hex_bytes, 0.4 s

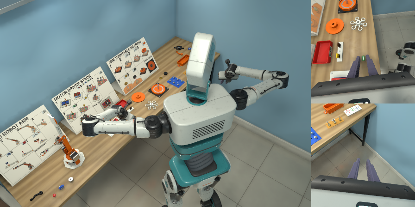R 454 1285 1422, 2 87 50, 100 0 -4, 25. L -208 1362 1146, 30 86 42, 81 0 -58, 24. Base. Camera 1403, -3 72 69, 100 4 0

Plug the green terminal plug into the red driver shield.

800800800800800800CD37F67FF8B8800800800D08800800800
